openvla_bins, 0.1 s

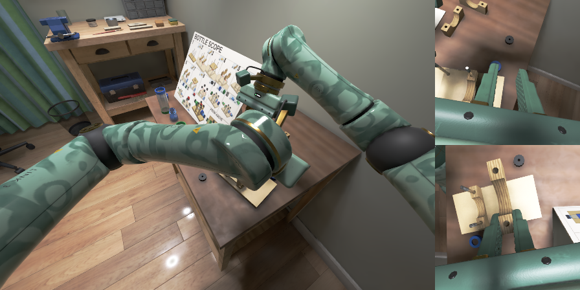R 76 -33 454, -33 82 46, -68 -55 49, 16. L 146 32 369, 52 13 84, 66 57 -49, 26. Base. Head 3 48. Camera 1220, 0 -67 -74

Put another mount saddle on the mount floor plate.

128 129 128 128 127 127 0 128 128 128 128 128 128 59 128 128 128 128 128
